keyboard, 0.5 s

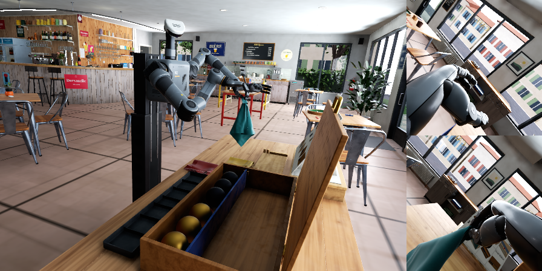R 251 168 1522, 46 87 -19, 87 -48 -8, 0, tips 19 47 120, 25 60 125, 6 54 124, -13 51 121. L 460 130 1885, 52 11 -85, -85 0 -53, 70, tips 17 -4 124, 28 -90 124, 6 -90 124, -16 -90 121. Base. Camera 495, 1 26 97, 100 -6 0

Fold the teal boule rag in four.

-
